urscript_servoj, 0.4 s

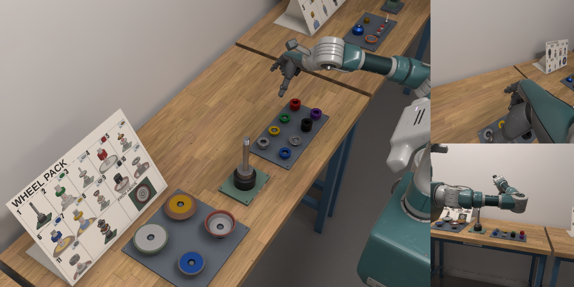R joints 86 76 -68 112 -119 77 -88, 569 -335 288, 35 32 -88, 68 -74 0, 72, tips 15 -12 123, 16 105 124, 6 44 74, -10 40 67, -22 39 60. Torso joints 747. Base. Camera 32 709 1244, 41 -55 -73, -81 -58 -2
servoj([1.4958, 1.3284, -1.1872, 1.9546, -2.0834, 1.3491, -1.5331])
rq_move(64)
set_thumb([0.015, -0.012, 0.123])
set_index([0.016, 0.105, 0.124])
set_middle([0.006, 0.044, 0.074])
set_ring([-0.010, 0.040, 0.067])
set_little([-0.022, 0.039, 0.060])
set_torso([0.747])
set_base([0.000, 0.000, 0.0000])

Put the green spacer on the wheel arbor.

servoj([1.4804, 1.4019, -1.1815, 1.9488, -2.1207, 1.4142, -1.4935])
set_index([0.016, 0.106, 0.124])
set_ring([-0.010, 0.040, 0.066])
set_little([-0.021, 0.039, 0.059])
set_base([0.000, 0.000, 0.0002])
